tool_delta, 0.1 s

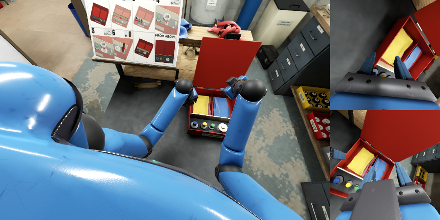R 311 515 430, 12 72 68, 73 -53 43, 58. L 145 670 436, 28 93 25, 89 -35 29, 53. Base. Head 26 60. Camera 800, 0 87 50, 100 0 0

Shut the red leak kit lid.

R525526487499502483500 L495472491504502492505 B500500500 E499500
